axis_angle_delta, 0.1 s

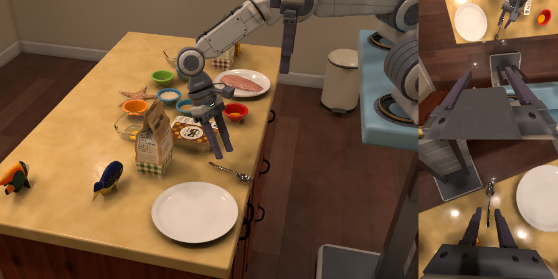R 678 184 60, -41 20 -89, 45 89 -1, 30. L 542 279 384, 0 0 -100, 0 -100 0, 80. Camera 501 1116 776, 18 -79 -58, -97 -23 1

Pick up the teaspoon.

right position: 0.2 0.2 -2.0; rotation: 0.75 -0.18 -0.64 0.7
left position: 0.0 0.0 0.0
